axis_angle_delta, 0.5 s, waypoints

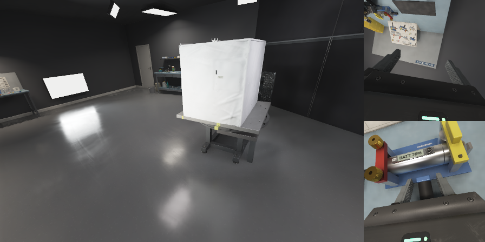R 620 -130 24, 71 -15 -69, -21 -98 0, 56. L 395 530 388, 77 -44 -45, 50 87 0, 110. Base. Camera -359 -59 746, -84 -36 -41, -37 93 -6

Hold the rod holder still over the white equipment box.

right position: -1.2 0.3 4.1; rotation: -0.32 0.68 -0.66 0.7
left position: 0.0 0.0 0.0
base: 0.0 0.0 0.0
